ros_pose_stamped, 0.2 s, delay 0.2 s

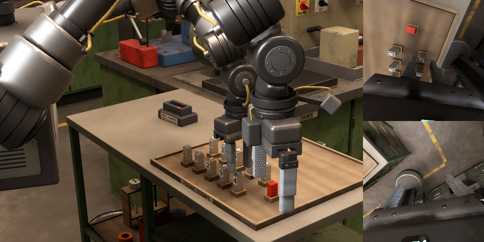R 461 -389 1089, 0 0 -100, 0 -100 0, 110. L 529 8 938, 0 0 -100, -92 -39 0, 36. Camera 173 -1159 1510, 18 92 -35, 98 -20 -4
right_pose: {position: {x: 0.4612, y: -0.3892, z: 1.0892}, orientation: {x: -1.000, y: 0.000, z: 0.000, w: 0.000}}
right_gripper: {position: 0.1100}
left_pose: {position: {x: 0.5293, y: 0.0075, z: 0.9385}, orientation: {x: 0.832, y: -0.554, z: 0.000, w: 0.002}}
left_gripper: {position: 0.0356}

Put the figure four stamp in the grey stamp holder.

right_pose: {position: {x: 0.4612, y: -0.3890, z: 1.0893}, orientation: {x: -1.000, y: 0.000, z: 0.000, w: 0.000}}
left_pose: {position: {x: 0.5299, y: 0.0084, z: 0.9053}, orientation: {x: 0.830, y: -0.558, z: -0.001, w: -0.003}}
